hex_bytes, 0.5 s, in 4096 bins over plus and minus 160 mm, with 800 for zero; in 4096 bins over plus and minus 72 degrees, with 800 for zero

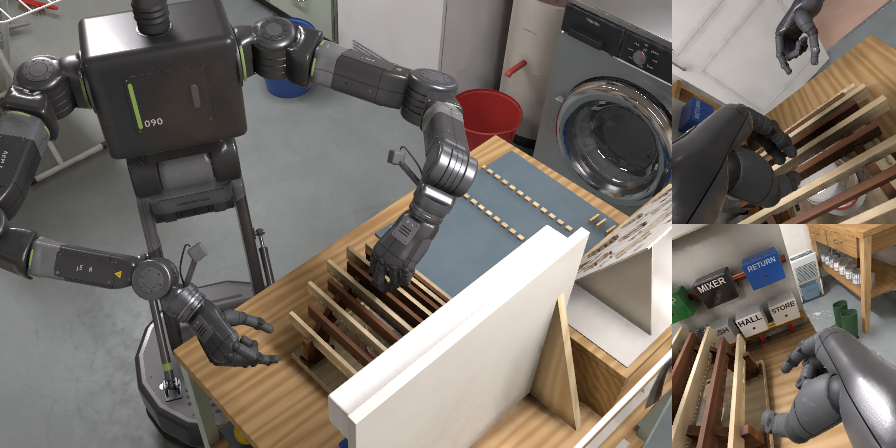R -140 1098 765, 80 57 18, 22 0 -98, 30, tips 15 16 124, 15 78 126, 7 44 74, -10 40 66, -21 39 60. L 72 1031 851, 0 100 0, 75 0 66, 13, tips 15 -33 124, 24 -61 125, 6 -61 125, -10 -40 64, -22 -39 58. Base. Camera 2107, -2 72 69, 100 2 0

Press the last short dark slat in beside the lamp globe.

8057F9802800800800AEE800800800800800800800800800800800800800800800B70BA4639800800800DAB80080080080080080080080080080080280C7FE801814800800800
